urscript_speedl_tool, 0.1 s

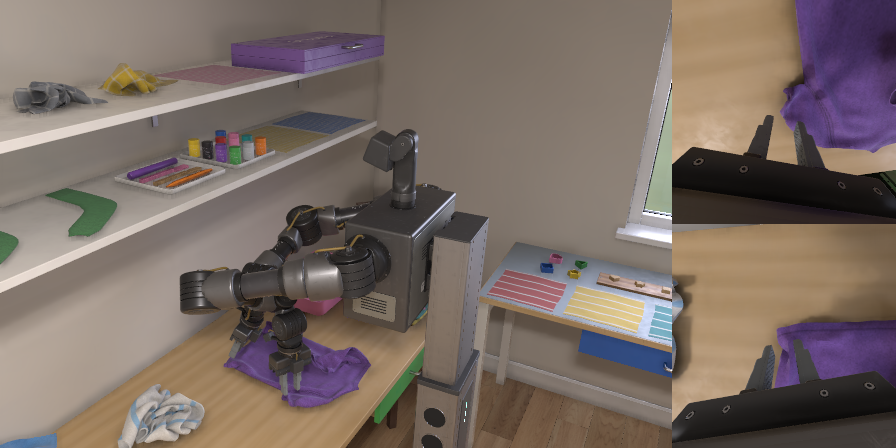R -292 1087 1595, -40 91 13, 30 0 95, 27. L -110 1087 1416, 0 100 0, 81 0 58, 30. Base. Camera 1152, 1 38 92, 100 -2 0

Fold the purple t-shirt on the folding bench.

speedl(in_tool([0.002, -0.006, 0.105, 0.00, 0.00, 0.00]), a=5) # right
rq_move(191) # right
speedl(in_tool([-0.017, 0.016, 0.095, 0.00, 0.00, 0.00]), a=5) # left
rq_move(185) # left
set_base([0.000, 0.000, 0.00])
